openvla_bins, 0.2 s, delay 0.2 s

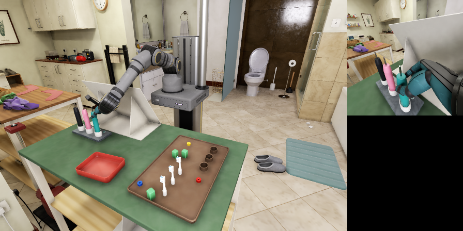R -399 0 904, -73 59 35, 8 -43 90, 11, tips 13 23 104, 13 54 105, 6 38 53. Base. Camera 507, -4 -90 -43

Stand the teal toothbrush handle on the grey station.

128 128 128 128 128 128 43 126 113 132 126 143 133 128 128 128 128 128 128
